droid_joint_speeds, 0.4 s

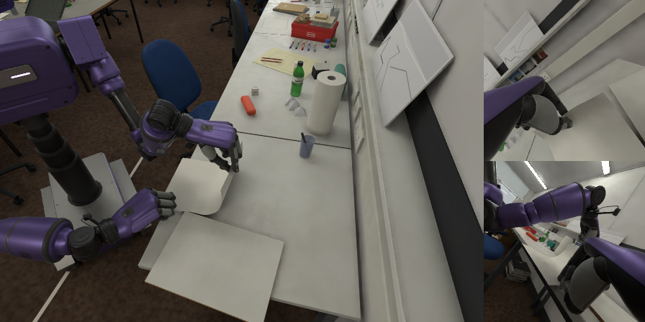R joints 69 -5 -74 51 139 -45 -88, 728 386 18, -10 69 -72, -10 71 69, 0, tips 37 77 141, 30 84 218, 11 76 130, -17 70 116, -39 68 105. L joints 40 9 7 115 -34 -100 25, 798 649 160, 19 28 -94, -54 -77 -34, 0, tips 25 -67 219, 29 -91 220, 11 -79 109, -17 -75 98, -39 -73 89. Torso joints 320. Camera 1433 297 977, -58 36 -73, 53 85 0

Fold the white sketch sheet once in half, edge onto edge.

[0.00, 0.00, 0.00, -0.01, 0.00, -0.01, -0.01, 1.00, 0.000, 0.000, 0.000, 0.000, -0.003, -0.001, 0.000, 0.000, 0.000, 0.000, 0.000, 0.000, 0.000, 0.000, 0.000, 0.00, 0.00, 0.00, 0.00, 0.00, 0.00, 0.00, 1.00, 0.000, 0.000, 0.000, 0.000, 0.000, 0.000, 0.000, 0.000, 0.000, 0.000, 0.000, 0.000, 0.000, 0.000, 0.000, 0.000]
